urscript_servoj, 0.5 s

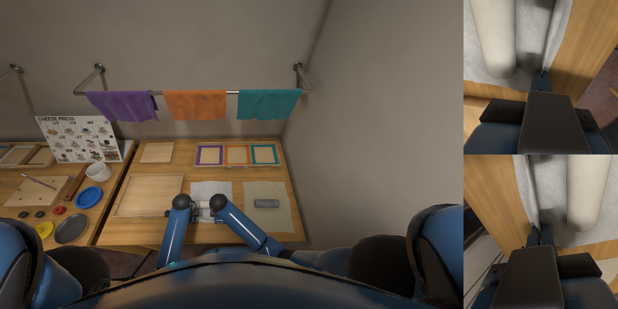R joints -47 0 96 0 -96 -41, 319 45 13, 0 0 -100, 100 -3 0, 10. L joints -6 -17 112 0 -95 -86, 323 190 13, 0 0 -100, -100 3 0, 2. Torso joints 740. Base. Camera 102 -2 857, 59 -2 -80, -3 -100 0
servoj([-0.8262, -0.0077, 1.6782, 0.0050, -1.6706, -0.7181]) # right
rq_move(227) # right
servoj([-0.1025, -0.3050, 1.9572, 0.0007, -1.6559, -1.4950]) # left
rq_move(250) # left
set_torso([0.740])
set_base([0.000, 0.000, 0.0000])

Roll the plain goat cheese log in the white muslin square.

servoj([-0.8206, -0.0057, 1.6864, 0.0042, -1.6806, -0.7237]) # right
rq_move(239) # right
servoj([-0.0996, -0.3008, 1.9697, 0.0006, -1.6713, -1.4979]) # left
rq_move(249) # left
